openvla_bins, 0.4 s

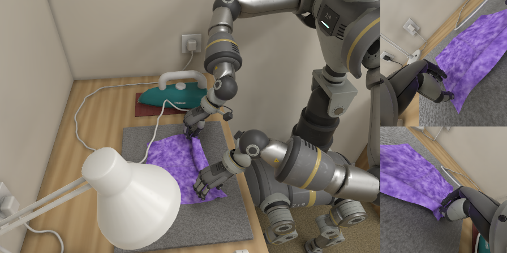R 13 32 964, 1 73 68, -99 11 -11, 0, tips 15 44 100, 17 54 105, 3 43 104, -11 45 102, -24 47 92. L 56 174 815, -1 73 69, 98 -12 14, 38, tips 13 -15 105, 18 -65 107, 3 -66 106, -11 -65 103, -24 -67 92. Camera 1633, 1 -73 -69

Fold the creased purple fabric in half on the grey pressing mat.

128 128 128 128 128 128 0 128 128 128 128 128 128 128 128 128 128 128 128 128 128 128 131 127 131 128 124 127 150 128 128 128 128 127 127 128 128 128 128 127 128 128 125 128
